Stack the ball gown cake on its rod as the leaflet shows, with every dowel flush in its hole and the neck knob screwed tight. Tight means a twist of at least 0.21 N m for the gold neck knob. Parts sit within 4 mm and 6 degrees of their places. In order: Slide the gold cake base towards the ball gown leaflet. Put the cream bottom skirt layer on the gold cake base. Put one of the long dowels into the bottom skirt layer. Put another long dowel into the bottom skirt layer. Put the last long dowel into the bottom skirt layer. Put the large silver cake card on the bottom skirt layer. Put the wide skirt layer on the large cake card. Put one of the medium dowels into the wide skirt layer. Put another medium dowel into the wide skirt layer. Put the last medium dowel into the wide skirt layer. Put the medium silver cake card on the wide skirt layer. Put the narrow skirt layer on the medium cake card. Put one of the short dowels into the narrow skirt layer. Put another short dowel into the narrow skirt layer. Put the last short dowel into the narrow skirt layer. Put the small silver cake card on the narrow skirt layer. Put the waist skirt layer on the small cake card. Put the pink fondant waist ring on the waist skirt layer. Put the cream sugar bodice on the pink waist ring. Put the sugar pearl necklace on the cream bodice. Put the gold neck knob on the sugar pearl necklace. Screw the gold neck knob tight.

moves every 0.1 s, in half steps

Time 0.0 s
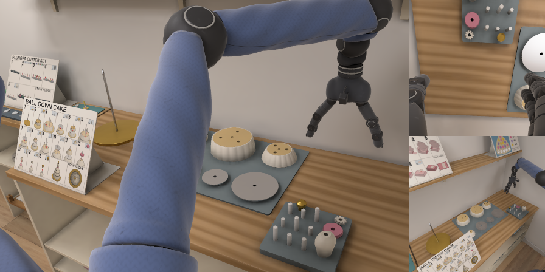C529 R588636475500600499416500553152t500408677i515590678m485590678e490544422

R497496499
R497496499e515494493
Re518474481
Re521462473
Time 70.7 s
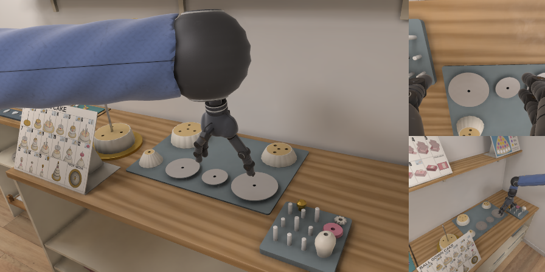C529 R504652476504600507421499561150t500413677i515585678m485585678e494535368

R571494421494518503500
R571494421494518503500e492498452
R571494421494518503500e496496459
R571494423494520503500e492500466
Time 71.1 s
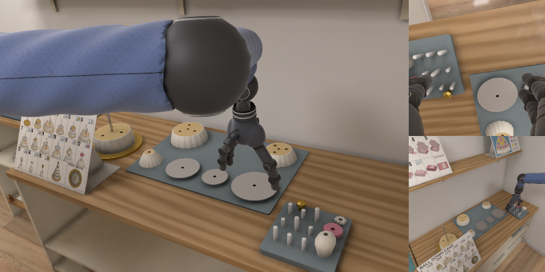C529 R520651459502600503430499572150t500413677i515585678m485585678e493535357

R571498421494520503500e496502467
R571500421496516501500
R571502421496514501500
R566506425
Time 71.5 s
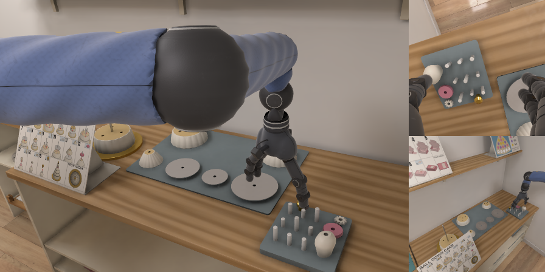C529 R536652442499600500439499579150t500413677i515585678m485585678e491535349

R560508433
R545508448
R526508466
R510504485
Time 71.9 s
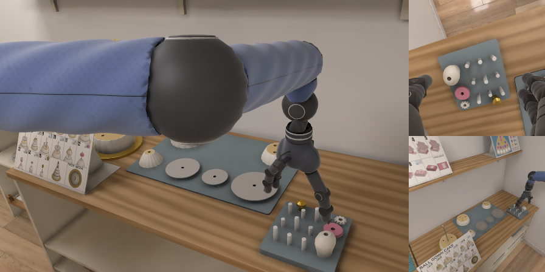C529 R545655432500600500439500579150t500413676i515585678m485585678e490536344

R500498494
hold
hold
R497476503501500499500t500505500i500496500m500496500
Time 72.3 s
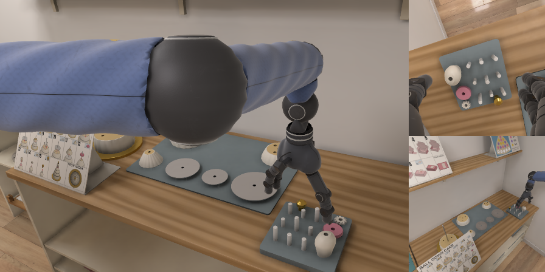C529 R545654432500600500439500579150t500413677i515585678m485585678e490536344

R498462507503498497500t500513500i500488500m500488500
R498478516507496496500t500512500i500488500m500489500e499492496
R500512525511492495500t500509500i500489500m500489500
R504546533513490493500t500505500i500489500m500489500
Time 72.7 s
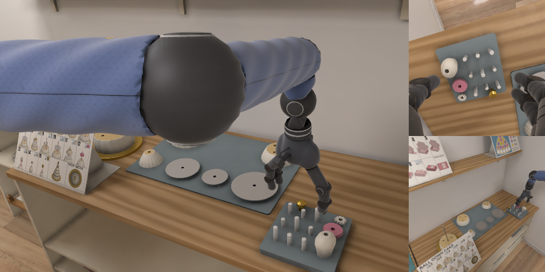C529 R546653436503600506436497577121t500427677i515571678m485571678e489535342

R504570535514492492500t500504500i500488500m500489500
R502578531514494492500t500506500i500489500m500489500
R501576521511494495500t500507500i500488500m500489500
R498560510509496497500t500508500i500488500m500489500
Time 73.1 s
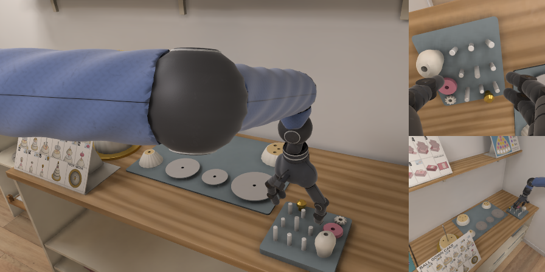C529 R547670442506599514432494573099t500434677i515556678m485556678e490540344

R497540503t500509500i500488500m500489500
R496520499t500509500i500488500m500488500
Rt500509500i500488500m500488500
Rt500509500i500488500m500488500
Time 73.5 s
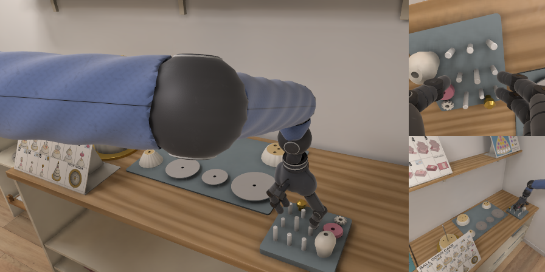C529 R547674442507599515432493573074t500445677i515541678m485542678e490542345

Rt500509500i500488500m500488500
Rt500511500i500488500m500487500
Rt500512500i500488500m500487500
Rt500512500i500494500m500489500
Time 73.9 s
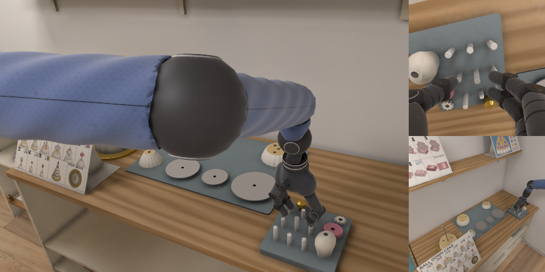C529 R547674442507599515432493573049t500457677i515528678m485529679e490542345

Rt500512500i500494500m500494500
Rt500513500i500496500m500496500
R499494501t500513500
Rt500507498i500493498m500493498
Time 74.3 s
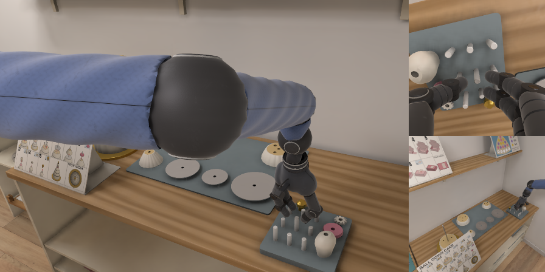C529 R547674443507599515432493573025t500475677i515522678m485521678e490542345

Rt500503500i500499500m500499500
Rt500501500m500501500
hold
R496504499t500501500
R494520500e505502520
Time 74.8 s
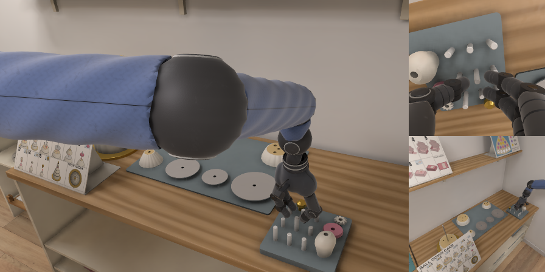C529 R547676442507599515432493573022t500477677i515521678m485521678e490542345

R496530501e505510523
R499526501e503512517
R496518499
R496504499
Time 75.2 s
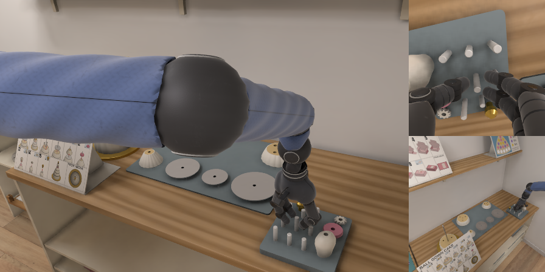C529 R547681443507599515432493573022t500477677i515521678m485521678e491543348

hold
hold
hold
Rt500505500i500495500m500495500
hold
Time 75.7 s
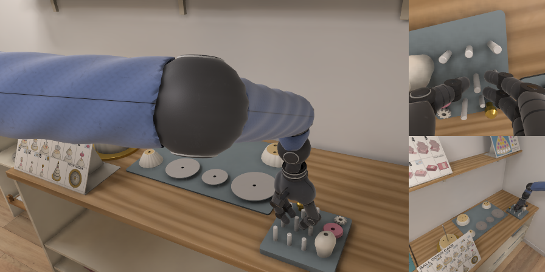C529 R547681443507599515432493573020t500478677i515520678m485520678e491543348

Rt500505500i500495500m500495500
Rt500505500i500495500m500495500
Rt500503499i500497499m500497499
Rt500512495i500490496m500490496
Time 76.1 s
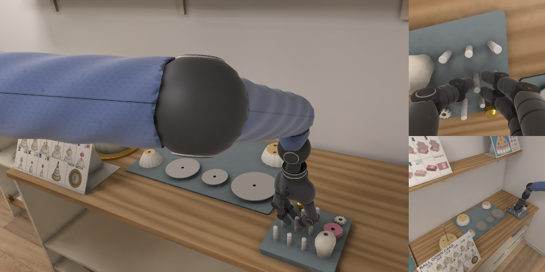C529 R547681443507599515432493573007t500484676i515514678m485514678e490543348

Rt500503499i500497499m500498499
Rt500506498i500495499m500494498
Rt500512495i500493497m500488495
Rt500514494i500491496m500487495
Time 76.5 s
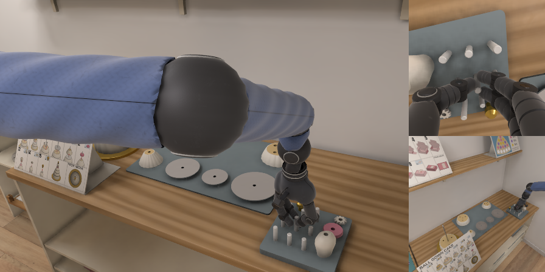C529 R547681443507599515432493573000t500488675i515507675m485513677e490543348

Rt500511495i500495498
Rt500508496i500499500m500489496
Rt500506498i500501501m500490497
Rt500505498i500502501m500491497
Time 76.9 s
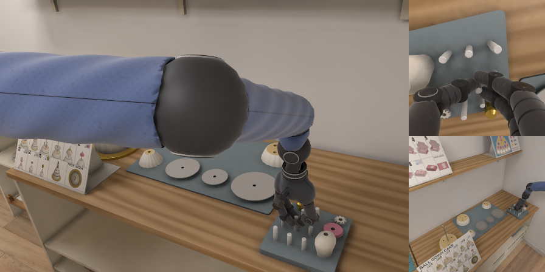C529 R547681443507599515432493573000t500489675i515504674m485514678e490543348

Rt500503498i500502501m500492497
Rt500502499i500503501m500493498
R497492500t500501499i500504501m500494498
R497482500t500503499i500503501m500494498
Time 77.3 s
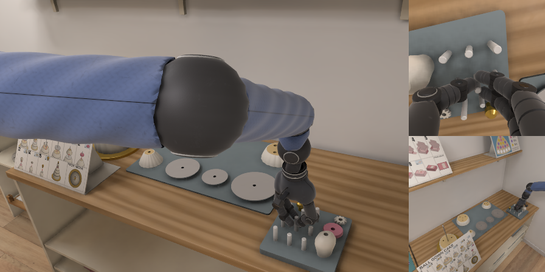C529 R547681443507599515432493573000t500487675i515507676m485513678e490543348

R497474500t500504499i500501501m500493498
R496470499t500506498i500498500m500492497
R497468500
R497468500m500493497
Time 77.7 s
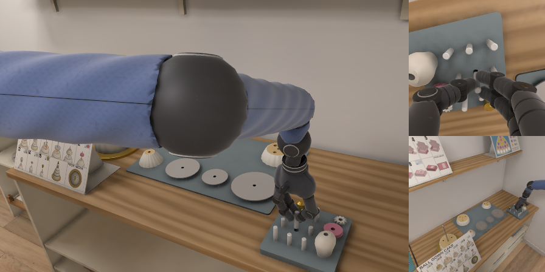C529 R547675443507599516432493573000t500488676i515507676m485513678e490542345

R497476500t500503499i500501500m500494498
R497486500t500502500i500502501m500495499
Rt500501500i500503501m500496499
Rt500501500i500503501
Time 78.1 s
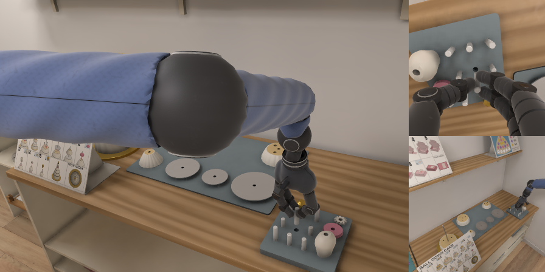C529 R547673443507599515432493573001t500487676i515508676m485513678e490541345

Rt500501500m500497499
R496486501t500500499i500502501m500498499
R493468504i500502501
R479462515500498500500
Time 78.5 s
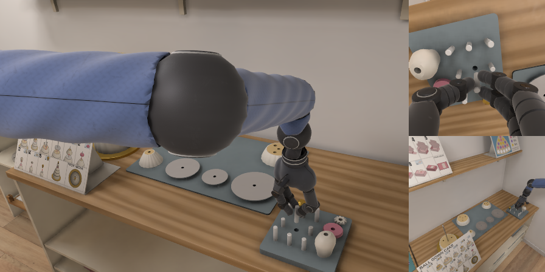C529 R547670443507599516432493573004t500485676i515511677m485513678e490541344

R458470535500492500500t500502500
R440478553500488500500t500505499i500498499m500496498e509492530
R428480567500484500500t500507498i500496499m500494498e509496536
R421482574500482500500t500505498i500497499m500495498e512500544
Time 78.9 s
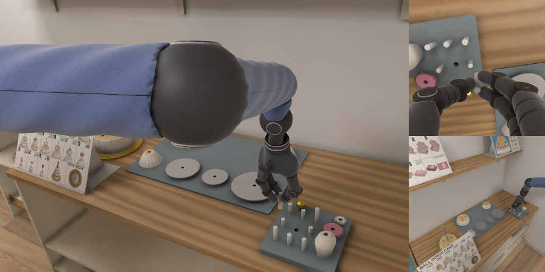C529 R536665454506598516426493567002t500487676i515509677m485513678e491539347

R417486575500482500500t500503499i500499500e511500545
R418486574500482500500t500501500i500501501m500496499
R420486572500484500500i500502501m500497499
R417488572499484501500t500501500
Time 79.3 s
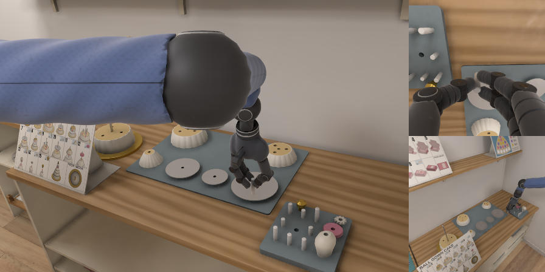C529 R518663470504599517418494557002t500486677i515509678m485513678e493539357

R418490574500484503500t500501500i500502500
R418490574501486501500t500500499m500498499e509500567
R418490574500486500500e506498564
R418488574500486500500e505502568
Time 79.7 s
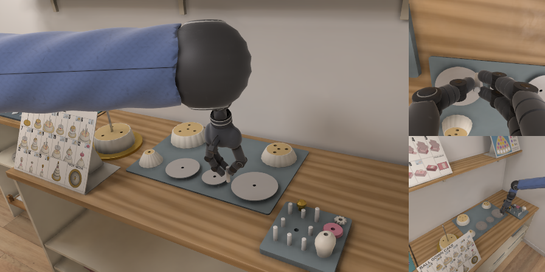C529 R501661486502599517412494548004t500485676i515511678m485513678e494538370

R417492572501486501500t500502499e503504569
R418490574501486501500t500505499i500498499m500496499e502500576
R417492572500486500500t500507498i500496499m500494498
R418488574500486500500
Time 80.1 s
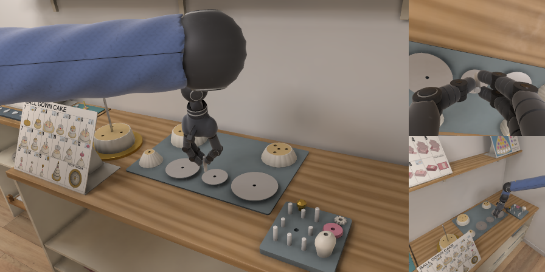C529 R486660500500599517408493539003t500487676i515510677m485513678e494538386

R417492572500486500500t500504499i500499500m500495498
R418492574501486501500t500502499i500501500e492502580
R417492572501486501500t500501500i500502501m500496499e489500583
R415490574500486500500i500502501m500497499e484502590
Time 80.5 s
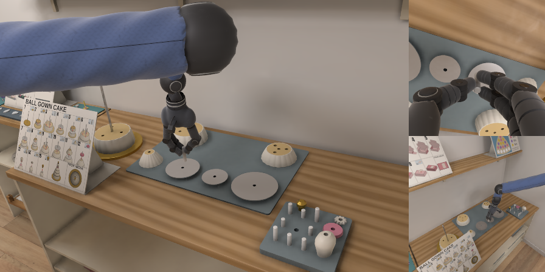C529 R467659518498599517404493528002t500487676i515509677m485513678e492538404

R417492572500486500500t500501500i500502501e482508587
R418490574500486500500t500501499e479502585
R418494571500486500500t500500499e476504584
R415492571501486499500i500501500m500498499e472504589
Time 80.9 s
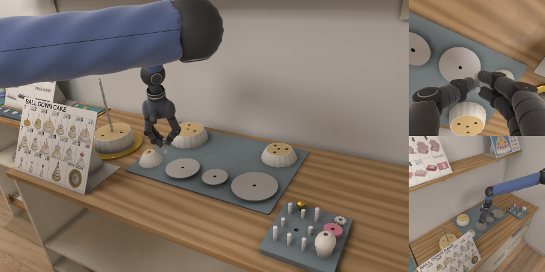C529 R449658533496599516402493518004t500486676i515510678m485513678e488539424

R415492571501488499500t500501500e469504586
R417490572501488501500
R415492571501486501500t500503499i500499499m500497499
R414494569500486500500i500499500
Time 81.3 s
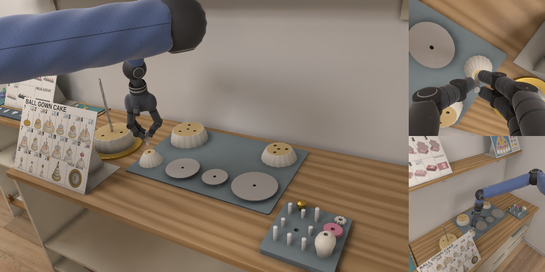C529 R431657549494599516401493509004t500486677i515510677m485513678e480539442

R414494569501486499500t500502499e453502587
R413496568501484499500i500501500m500498499
R414496567501484499500t500501500i500501500
R414496567500486500500
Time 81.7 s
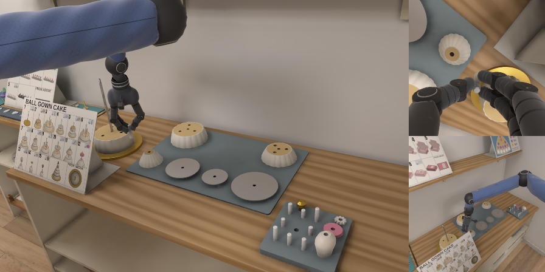C529 R413657564493599515400493497004t500486676i515511677m485513678e469540461

R411498564500484500500e441502577
R408500561500484500500
R407502559501484499500
R406506555503486500500
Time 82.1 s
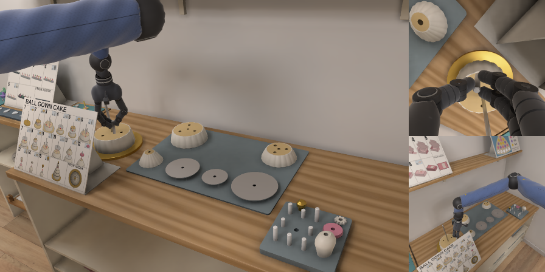C529 R394657578491599514401493486004t500486677i515511677m485513678e455540478

R406508552503488500500
R423512547500492500500m500498500e437514556
R451516539e447508546
R478512527e470510524
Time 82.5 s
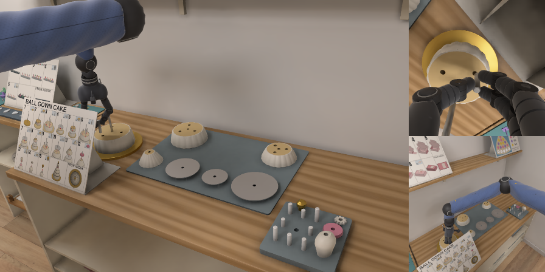C529 R379660587490599513402493479004t500486677i515511677m485513678e442543490

R491504511503500500500
hold
hold
hold
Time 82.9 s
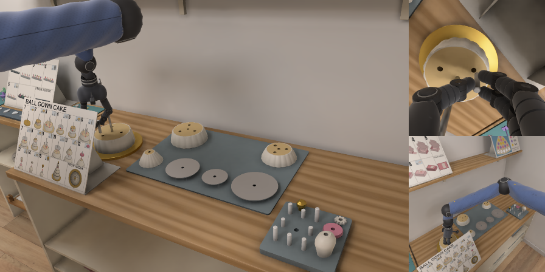C529 R378661589490599514402493479004t500486677i515511677m485513679e441543490

R499504501496500496500
R501508501493500493500
R501506501493500493500
R501504499494500494500
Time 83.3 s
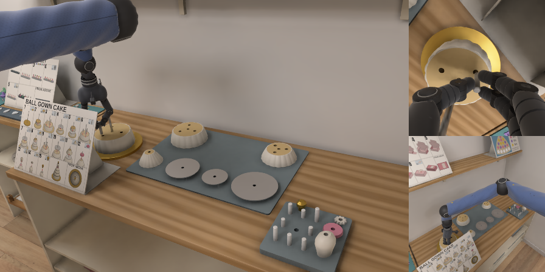C529 R378663590493599511402495479004t500486677i515511677m485513679e437543493

hold
R499498499
R497496500499500499500
hold
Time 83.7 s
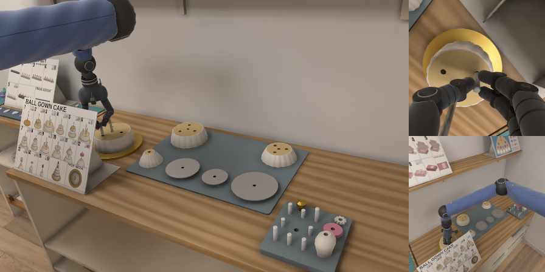C529 R379663589495599509402497479004t500486677i515511677m485513679e436543494

hold
hold
hold
R497500497
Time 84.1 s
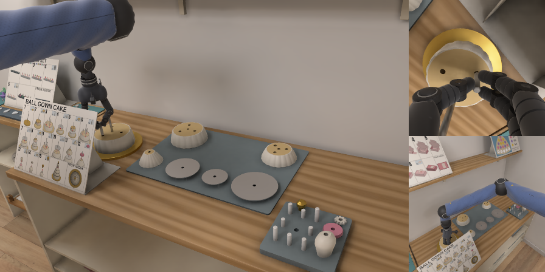C529 R379663590495600508402497479004t500486677i515511677m485513679e436543494

hold
R499500499
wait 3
R496498499
R496502499
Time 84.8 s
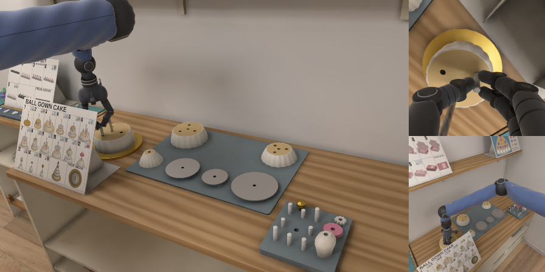C529 R379664589495600508402497479004t500486677i515511677m485513679e436543494

R496504499
R497506500
R497506500
R497508500
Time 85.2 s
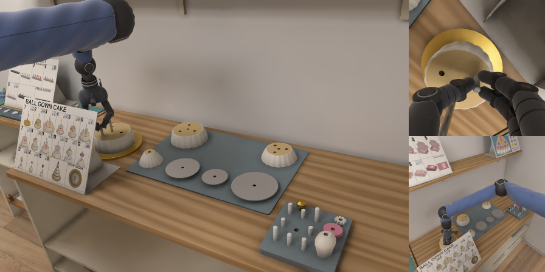C529 R379666590495600508402497479004t500486677i515511677m485513679e435544495

hold
hold
hold
R496512499
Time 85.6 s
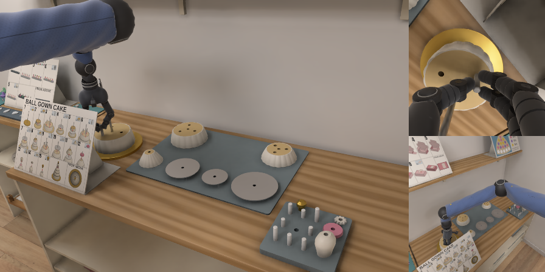C529 R379666590495600508402497479004t500486677i515511677m485513679e435545495

R496528499
R496534499
R497526500
R499512499
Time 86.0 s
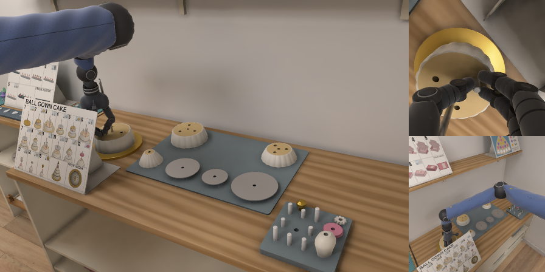C529 R379673590495600508402497479004t500486677i515511677m485513679e434549495

R499502499
hold
hold
Rt500501500m500499500
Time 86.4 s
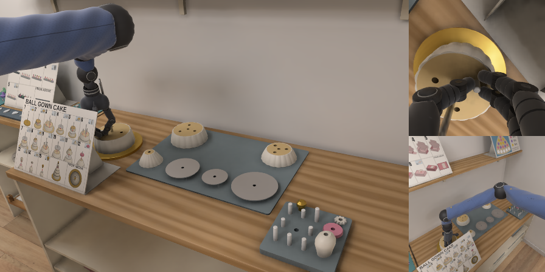C529 R379673589495600508402497479004t500486677i515511677m485513679e434549495

Rt500501500m500499500
Rt500498500i500502500m500501500
Rt500497500i500503500m500503500
Rt500495500i500505500m500504500
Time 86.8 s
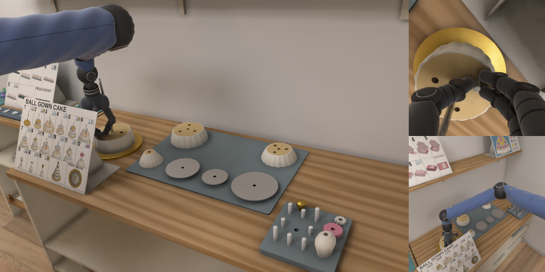C529 R379674590495600508402497479007t500484677i515512677m485515679e434549495

Rt500493500i500508501m500508500
Ri500507500m500506499
Ri500505500
hold
hold
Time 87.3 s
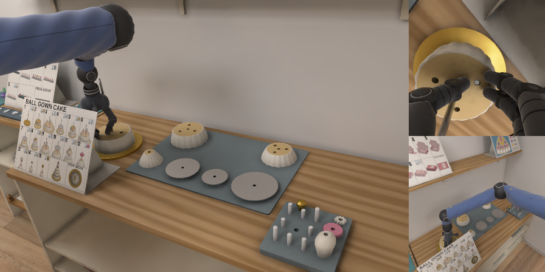C529 R379674590495600508402497479022t500477677i515521678m485522678e434549495

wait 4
R497490500
R497478500
R499466499
R499462499
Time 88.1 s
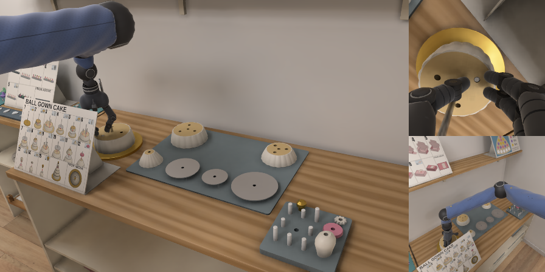C529 R379671590495600508402497479022t500477677i515521678m485522678e435547495

R496468499m500499500
hold
hold
R497498500
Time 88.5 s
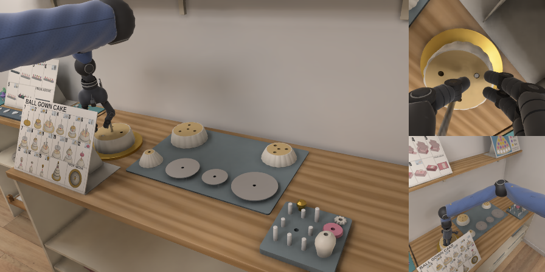C529 R379666589495600509402497479022t500477677i515521678m485521678e435545494

hold
R506488492
R519474479
R539466460500498500500e544478468
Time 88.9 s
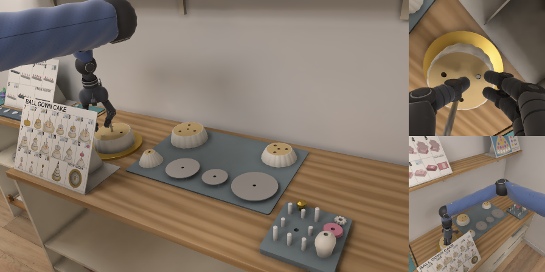C529 R381664588495600508402497479022t500477677i515521678m485521678e438543493

R560470442501496501500e567472446
R573478432501496501500e575480436
R582484429500496500500
R582490432499494501500
